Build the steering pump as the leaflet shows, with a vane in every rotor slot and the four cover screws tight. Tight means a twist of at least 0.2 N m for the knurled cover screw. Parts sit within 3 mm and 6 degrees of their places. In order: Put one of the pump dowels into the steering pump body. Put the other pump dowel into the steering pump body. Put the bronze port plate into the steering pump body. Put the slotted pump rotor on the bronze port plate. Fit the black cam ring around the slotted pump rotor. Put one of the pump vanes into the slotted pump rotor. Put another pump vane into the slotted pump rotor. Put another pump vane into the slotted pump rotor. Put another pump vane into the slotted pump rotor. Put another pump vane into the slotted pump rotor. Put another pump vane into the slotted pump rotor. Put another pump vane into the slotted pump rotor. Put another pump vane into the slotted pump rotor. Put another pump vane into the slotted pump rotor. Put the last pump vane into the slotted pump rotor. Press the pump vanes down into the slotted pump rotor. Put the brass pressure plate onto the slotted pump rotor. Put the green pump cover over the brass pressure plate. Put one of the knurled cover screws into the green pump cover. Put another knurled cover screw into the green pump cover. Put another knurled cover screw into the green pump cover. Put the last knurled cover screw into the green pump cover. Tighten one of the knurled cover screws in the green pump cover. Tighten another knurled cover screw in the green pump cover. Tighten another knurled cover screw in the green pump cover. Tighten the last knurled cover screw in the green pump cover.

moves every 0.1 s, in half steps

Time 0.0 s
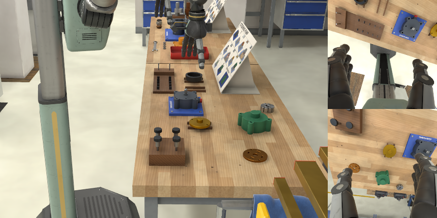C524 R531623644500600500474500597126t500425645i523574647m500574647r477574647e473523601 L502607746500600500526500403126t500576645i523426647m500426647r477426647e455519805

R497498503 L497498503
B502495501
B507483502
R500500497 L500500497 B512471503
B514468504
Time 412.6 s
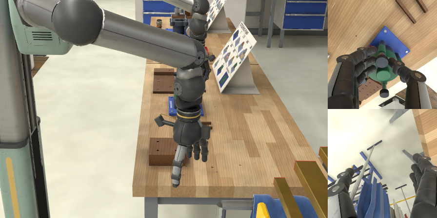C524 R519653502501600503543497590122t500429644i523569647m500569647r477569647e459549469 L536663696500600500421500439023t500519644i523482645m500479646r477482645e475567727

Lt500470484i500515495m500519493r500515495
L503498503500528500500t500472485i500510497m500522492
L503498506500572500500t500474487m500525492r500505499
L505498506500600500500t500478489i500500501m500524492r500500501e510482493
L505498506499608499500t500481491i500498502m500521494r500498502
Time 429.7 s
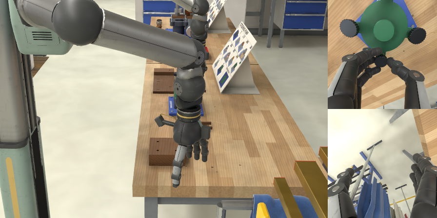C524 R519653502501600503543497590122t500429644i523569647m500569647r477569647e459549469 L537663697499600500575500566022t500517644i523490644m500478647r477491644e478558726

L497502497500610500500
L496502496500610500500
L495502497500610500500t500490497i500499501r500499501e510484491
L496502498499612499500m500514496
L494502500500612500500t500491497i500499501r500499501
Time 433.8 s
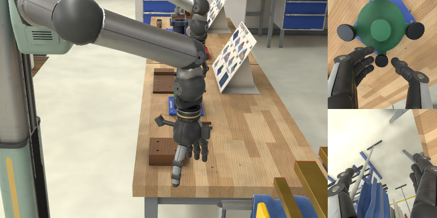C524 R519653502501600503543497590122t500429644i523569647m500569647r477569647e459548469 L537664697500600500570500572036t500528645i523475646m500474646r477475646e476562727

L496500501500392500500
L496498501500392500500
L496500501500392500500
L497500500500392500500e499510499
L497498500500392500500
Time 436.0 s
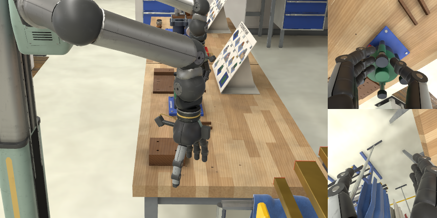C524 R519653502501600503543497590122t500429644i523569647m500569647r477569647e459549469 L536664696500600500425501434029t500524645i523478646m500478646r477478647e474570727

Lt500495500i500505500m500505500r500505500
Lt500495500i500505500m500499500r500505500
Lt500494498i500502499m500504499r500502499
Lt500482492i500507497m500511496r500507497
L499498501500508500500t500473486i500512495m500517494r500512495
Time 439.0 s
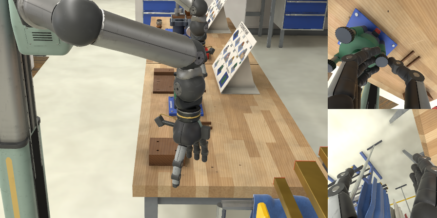C524 R519653502501600503543497590122t500429644i523569647m500569647r477569647e458549469 L537664696500600500550500413023t500519645i523487646m500479647r477487646e480552724

L497498503500610500500t500493498m500509497
L497498503500610500500
L497498503500602500500i500499500
L499498501500562500500t500493498r500499500
L499498501500522500500
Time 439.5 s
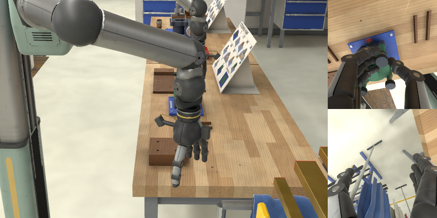C524 R519653502501600503543497590122t500429644i523569647m500569647r477569647e458549469 L536664696500600500464500407023t500520645i523487646m500480647r477487646e481548722

Lt500494498
Lt500493498
Lt500494498m500507498
L497498503499494499500t500498499m500502499
L497498503499484499500t500501500m500499500
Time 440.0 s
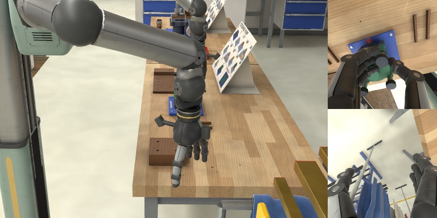C524 R519653502501600503543497590122t500429644i523569647m500569647r477569647e458549469 L536664696500600500466500406024t500520645i523486646m500479647r477486646e481548722

L499498501500448500500i500499500r500499500
L499498501500412500500t500501500i500498500m500499500
L499498501500396500500i500498500m500499500r500498500
L499500501500392500500t500503500i500496500m500497500r500496500
L499500501500392500500t500506499i500492500m500494499r500491500
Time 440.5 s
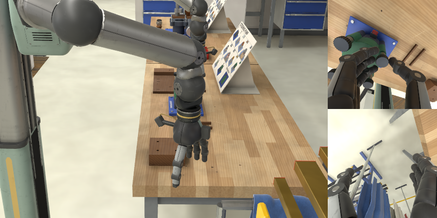C524 R519653502501600503543497590122t500429644i523569647m500569647r477569647e458549469 L537664696500600500549500413029t500523646i523483646m500476647r477483646e479553725

L499498501500394500500i500491501r500491501
L499498501500392500500m500498500
L497500503500392500500t500501500m500501500r500496501e500516500
L499498501500392500500i500498500
L499498501500394500500
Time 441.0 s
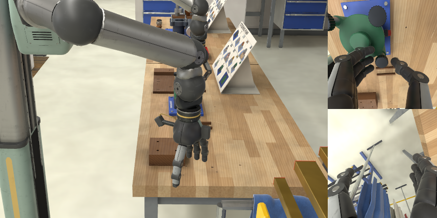C524 R519653502501600503543497590122t500429644i523569647m500569647r477569647e459549469 L537664697500600500600500497036t500527645i523475646m500474647r477475647e477558726

L497500500500392500500
L497498500500392500500
L497498500500392500500e499512499
L496498501500394500500
L496498501500392500500
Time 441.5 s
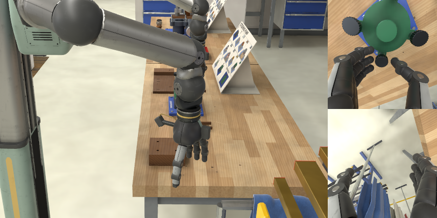C524 R519653502501600503543497590122t500429644i523569647m500569647r477569647e459549469 L537664697500600500555500583035t500527645i523475646m500474647r477475647e476562727

L496498501500392500500
L497498500500392500500
L497500500500392500500e500508497
L497500500499392499500
L497498500499394499500
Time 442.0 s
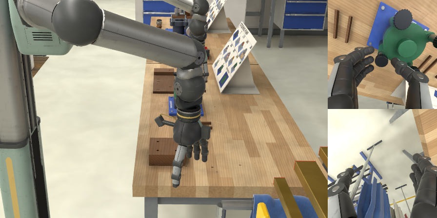C524 R519653502501600503543497590122t500429644i523569647m500569647r477569647e459549469 L537664697501600500457500590035t500527645i523475646m500474647r477475647e475566728

L494498500500392500500
L496498501500392500500e504500496
L499498499500392500500
L500496497500392500500e503504495
L497500497500392500500e506496495
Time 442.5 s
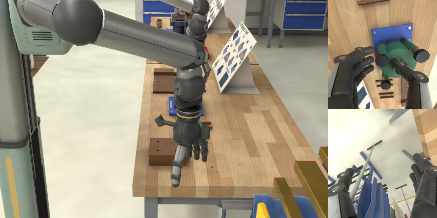C524 R519653502501600503543497590122t500429644i523569647m500569647r477569647e459549469 L536663697500600500400500510035t500527645i523475646m500474647r477475647e475568728

L497500500499394499500
L499498499499392499500
L497498500500400500500e502508496
L497498500500438500500
L499498501500478500500
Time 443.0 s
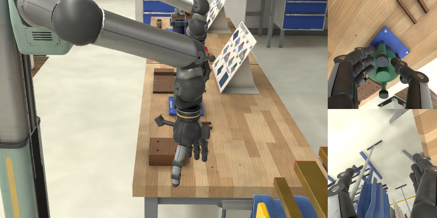C524 R519653502501600503543497590122t500429644i523569647m500569647r477569647e459549469 L536664696500600500423500436035t500527645i523475646m500474647r477475647e474568728

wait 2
Lt500498500i500501500m500502500r500502500
L497498500t500495500i500504500m500505500r500505500
Lt500495500m500505500r500505500
Lt500495500i500504500m500505500r500505500
Lt500495500i500504500m500505500r500505500
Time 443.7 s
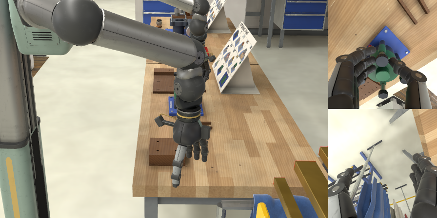C524 R519653502501600503543497590122t500429644i523569647m500569647r477569647e459549469 L536664697500600500423500436026t500523645i523478646m500479647r477480647e474568727

Lt500495500i500504500m500501500r500504500
L497498500500508500500t500500499i500504501
L497498500500542500500t500488496i500504499m500508498r500505498
L499500501500580500500t500478490i500509496m500515495r500511496
L499500501500596500500t500474488i500511495m500517494r500513495
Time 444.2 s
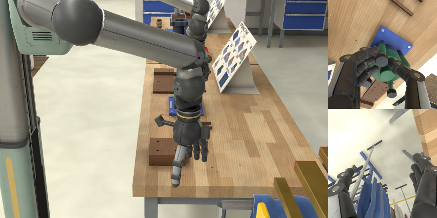C524 R519653502501600503543497590122t500429644i523569647m500569647r477569647e459549469 L536664697500600500407500463022t500519644i523485645m500479647r477487645e475568727

L499498501500598500500t500477489i500507497r500508497e509488495
L501498501499598499500t500480491i500504499m500519494
L504498502499600499500t500484493i500500501m500517495r500499500
L503498500500600500500t500487495i500498501m500515496r500498501e512484492
L503498500500600500500t500488495i500497501m500514496r500497501
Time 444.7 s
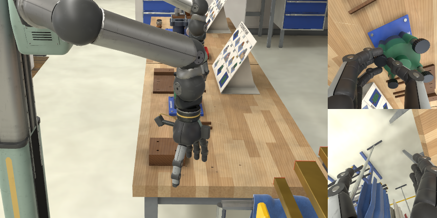C524 R519653502501600503543497590122t500429644i523569647m500569647r477569647e459549469 L536664697501600500415500553022t500516644i523492643m500477647r477494642e475564728

L501498499500600500500t500490496i500497501r500497501
L500498497500600500500t500491497i500497501m500515496r500497502
L500498497500598500500e513486491
L499498499500598500500m500514496
L499498499500600500500t500491497i500499501r500499500
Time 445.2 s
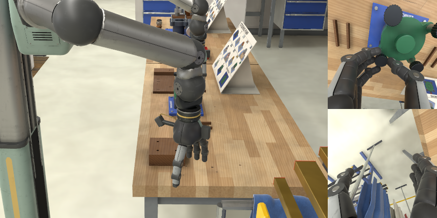C524 R519653502501600503543497590122t500429644i523569647m500569647r477569647e459549469 L537664697500600500493500600022t500518645i523488644m500478647r477490645e476561727

L499498499500600500500t500492497i500498501m500512497
L497498500500600500500r500499500e510482491
L496498498500592500500t500493497
L496498498500556500500r500499500
L496498501500520500500i500499500
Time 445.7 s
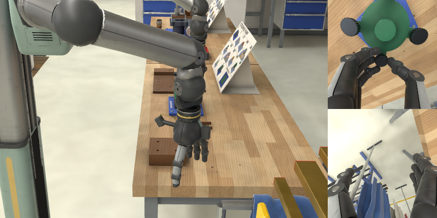C524 R519653502501600503543497590122t500429644i523569647m500569647r477569647e458549469 L537664697500600499568501574022t500519645i523487645m500479647r477490645e478557726

L496498501t500491497
Lt500490497i500501500m500512496
Lt500485494i500503499m500514495r500503499
Lt500475489i500509497m500520493r500508497
Lt500470483i500511495m500524490r500512495
L494500500i500509496m500525490
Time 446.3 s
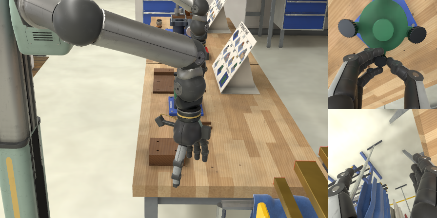C524 R519653502501600503543497590122t500429644i523569647m500569647r477569647e458549469 L538664697500600499569501572021t500516644i523495642m500477648r477498641e478557726

L496502498501508499500t500471483i500506497m500528489r500507497
L493502495501546499500t500472485i500503499m500529489r500503499
L493502495500586500500t500473486r500501500
L493502495501604501500e517480482
L493502495503610500500
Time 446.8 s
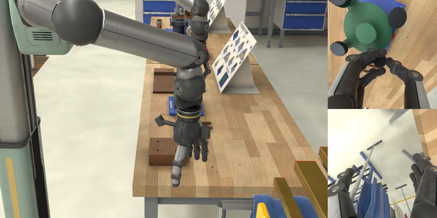C524 R519653502501600503543497590122t500429644i523569647m500569647r477569647e458549469 L538664696500600500599500517020t500514644i523499640m500477648r477502640e479554724

L490504495501610499500
L490502495500610500500e506498495
L489502497500612500500e504498496
L492500500500604500500m500531488e503504500
L491500502500566500500
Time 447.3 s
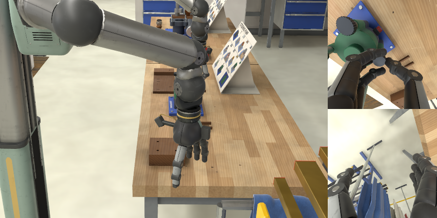C524 R519653501501600503543497590122t500429644i523569647m500569647r477569647e458549469 L537664695499600500570500429020t500513643i523499640m500476648r477502640e480552723

L494500505t500474486i500502500m500534486r500501500
hold
hold
L497500503500500500500
hold
hold
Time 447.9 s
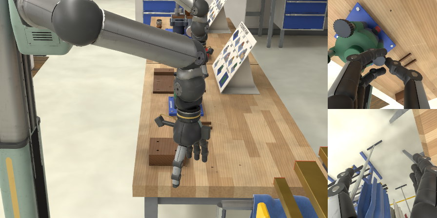C524 R519653502501600503543497590122t500429644i523569647m500569647r477569647e459549469 L537664695499600500568501427020t500513643i523500641m500476648r477503640e481552723

hold
Lt500484493m500522493
Lt500497499i500501500m500504499
Lt500501500i500499500m500499500r500499500
hold
L497500503t500500499i500498500r500498500
Lt500500499m500500499r500498500
Lt500503500i500494501m500496500r500495501
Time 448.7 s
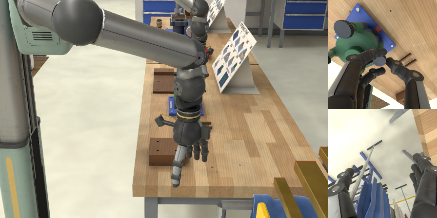C524 R519653502501600503543497590122t500429644i523569647m500569647r477569647e459549469 L537664695499600500568500426025t500516644i523499640m500473648r477501640e480552723

Lt500509500i500482504m500494499r500484504
Lt500515501i500476506m500493499r500477506
Lt500512501i500470505m500496499r500478505
Lt500507501i500483503m500499499r500485503
Li500495500m500502499
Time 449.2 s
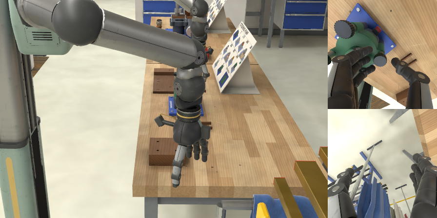C524 R519653502501600503543497590122t500429644i523569647m500569647r477569647e459549469 L537664695499600500568500426044t500529645i523469647m500467647r477476646e480552723

L499498501501484499500i500502500m500503499
L497498503501446499500i500503500m500503500r500498500
L496496504500412500500m500503500
L496488504499398499500
L497478503499394499500
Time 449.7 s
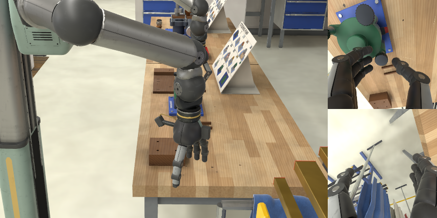C524 R519653502501600503543497590122t500429644i523569647m500569647r477569647e459549469 L537663695500600500597500475041t500530645i523472647m500471646r477473646e478555725

L497470503500396500500m500501500e496500504
L497472503501396501500e499498499
L493482504500396500500e497504505
L484492512500396500500
L472496525500396500500
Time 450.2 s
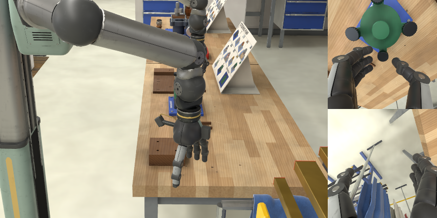C524 R519653502501600503543497590122t500429644i523569647m500569647r477569647e459549469 L536658697500600500574500567040t500530645i523472647m500472646r477472646e475556728

L460498536499396501500
L452496546500396500500
L449496548500396500500
L448496550500396500500e449504533
L452496546500398500500e455498527
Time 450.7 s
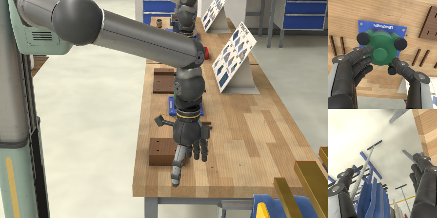C524 R519653502501600503543497590122t500429644i523569647m500569647r477569647e458549469 L523657709500600500484500599040t500530645i523472647m500472646r477472646e461559738

L458496540500396500500
L467500532500396500500
L476502521500396500500
L485508511500396500500
L493516504500396500500
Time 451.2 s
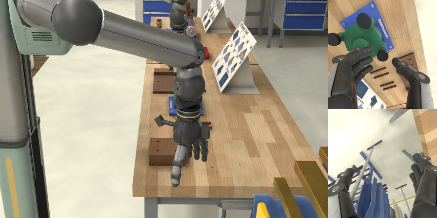C524 R519653502501600503543497590122t500429644i523569647m500569647r477569647e459549469 L516658717500600500408500540040t500530645i523472647m500472646r477472646e452561743

L496522501500396500500e507508496
L497524500500394500500e509510495
L500520500499396499500e507510496
L497510500499396499500e501508499
L497500500500412500500
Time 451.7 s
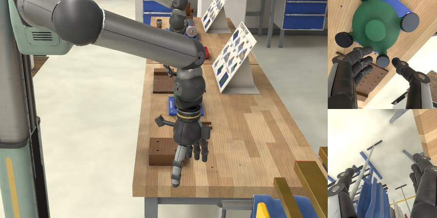C524 R519653502501600503543497590122t500429644i523569647m500569647r477569647e459549469 L516663717500600500416500445040t500530645i523472647m500472646r477472646e453563742

L496498498500454500500
L499498499
L499498499500498500500
hold
hold
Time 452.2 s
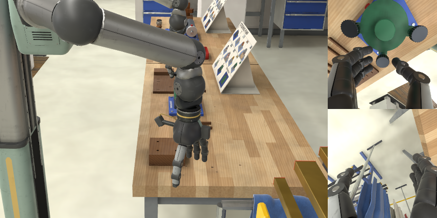C524 R519653502501600503543497590122t500429644i523569647m500569647r477569647e459549469 L516663717500600500430500429040t500530645i523472647m500472646r477472646e453564742

Lt500497500i500503500m500502500r500502500
Lt500494500i500506500m500506500r500506500
Lt500491500i500509500m500509500r500509500
Lr500506500
Lt500493498i500504499m500503499
Lt500482493i500509497m500508497r500508497
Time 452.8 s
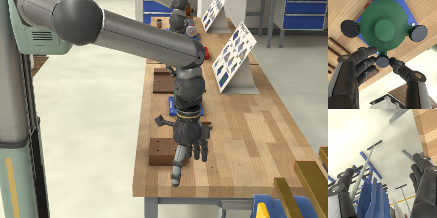C524 R519653502501600503543497590122t500429644i523569647m500569647r477569647e459549469 L516663717500600500429500429025t500522645i523481646m500479646r477480646e453564742

Lt500471486i500514495m500515495r500514495
Lt500469484i500515495m500517494r500515495
L501496504501516499500i500511496m500520493r500511496
L503496506500560497500t500474486i500506498m500522492r500506498
L505496506499594499500t500477489i500501500m500522493r500501500
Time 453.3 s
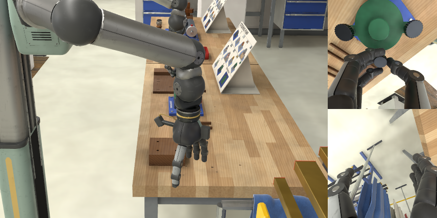C524 R519653502501600503543497590122t500429644i523569647m500569647r477569647e459549469 L515663717500600500417500445021t500516643i523497641m500478646r477496641e453564743

L505496506500606500500t500480491i500498502m500518495r500498502
L504496504500610500500t500483493i500496502m500516496r500496502e510492496
L505498503500612500500t500486494i500495502m500515496r500495502
L506498500499610499500t500488496i500495502m500514497r500495502
L506498500499610499500t500490496i500496502m500516496
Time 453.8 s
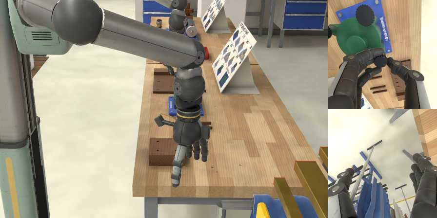C524 R519653502501600503543497590122t500429644i523569647m500569647r477569647e459549470 L515663718500600500409500542022t500517644i523493643m500477647r477492643e453562743

L503498500500610500500i500497501m500515496r500497501e514490495
L501498499500612500500t500490496m500514496
L501498499500612500500t500491497i500498501m500512497r500498501
L499498499501608499500t500491497m500513497
L499498499501608499500m500513496
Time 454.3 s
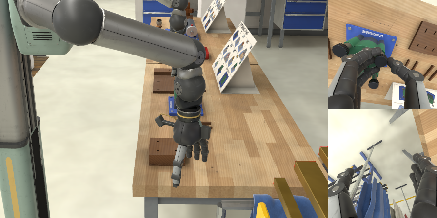C524 R519653502501600503543497590122t500429644i523569647m500569647r477569647e459549469 L516663718500600500491500600022t500518645i523489645m500478647r477489644e454560742

L499498499500608500500i500501500m500514496e514490495
L499498499500610500500
L497498500500608500500t500491497i500499500m500513496
L497498500501608499500t500492497i500499500m500511497
L496500501501610499500
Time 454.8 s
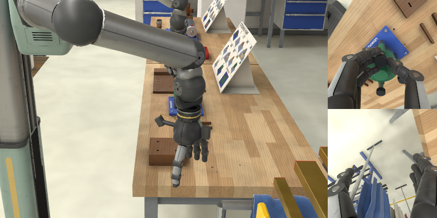C524 R519653502501600503543497590122t500429644i523569647m500569647r477569647e459549469 L517663717500600499581500559022t500518645i523489645m500478647r477488645e455559742

L496500501501610499500m500513496e513490496
L496498501501608501500
L497498503500608500500
L497500503500608500500
L496498504501608499500
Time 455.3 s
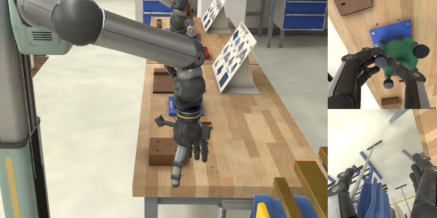C524 R519653502501600503543497590122t500429644i523569647m500569647r477569647e459549469 L516663716499600500592500460022t500518645i523489645m500478647r477488645e456556741

L497498505501608499500
L497498505500608500500e509488498
L498498504500608500500t500490496
L500498506500608497500t500489496i500501500
L500498506500608497500r500501500
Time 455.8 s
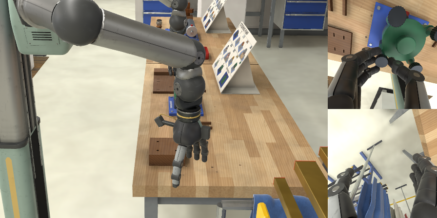C524 R519653502501600503543497590122t500429644i523569647m500569647r477569647e459549469 L516663716500600500512500401022t500519645i523489645m500479647r477488645e456554741

L501498504500592500500t500488496e510488496
L501498504500548500500
hold
L503498503501502499500t500489496r500499500
hold
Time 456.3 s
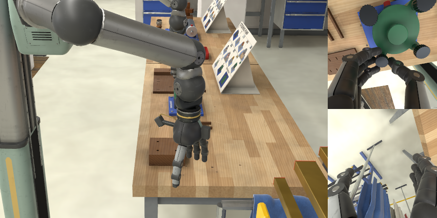C524 R519653502501600503543497590122t500429644i523569647m500569647r477569647e459549470 L515663716500600500470500405022t500519645i523490645m500479647r477489645e457553741

Lt500490497i500499500m500511497
L499500501500500500500
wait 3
L497498500500500500500
hold
L499500501
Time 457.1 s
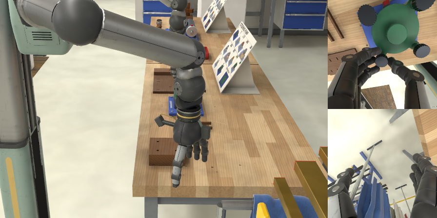C524 R519653502501600503543497590122t500429644i523569647m500569647r477569647e459549469 L515663716499600500469500405022t500519645i523489645m500479647r477488645e457553741

hold
Lt500493498m500509497
L500498503499494499500t500497499m500504499
L503498503500484497500t500501500m500499500
L501498501501450499500i500499500r500499500
L501498501500412500500i500498500r500498500
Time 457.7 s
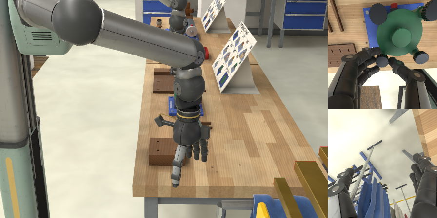C524 R519653502501600503543497590122t500429644i523569647m500569647r477569647e459549469 L516663717500600500487500401025t500521646i523489645m500478647r477488645e457553741

L501498501499394499500t500500499i500498500m500498500r500498500
L500498500500390500500t500502499i500497500m500497500r500497500
L499498501500390500500t500506500i500491501m500494500r500492501e504504499
L499498501500390500500t500507499i500490501r500490501
L497498500500390500500t500504500i500491501m500498499r500491501
